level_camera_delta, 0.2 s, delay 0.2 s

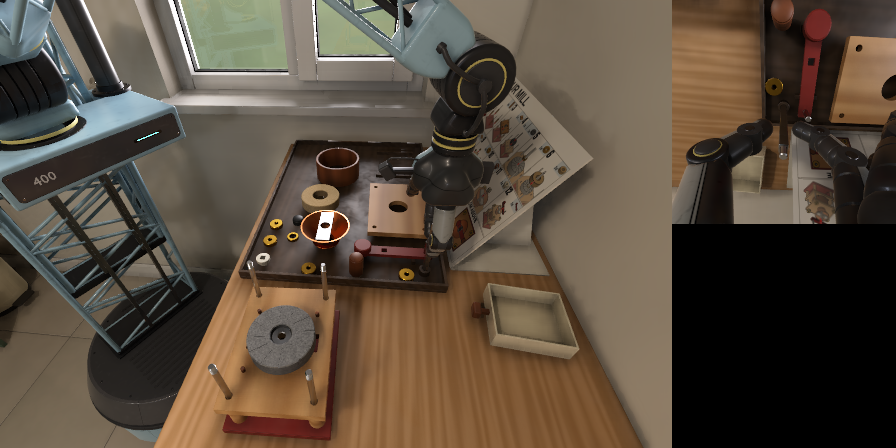R 161 404 420, 0 100 0, 11 0 99, 23, tips 0 -26 176, 30 123 159, 0 21 178, -30 120 161. Camera 1364, -2 66 75, 100 3 0

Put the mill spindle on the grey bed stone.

R500500500500500500486t500507500i500502498m500492500r500504495
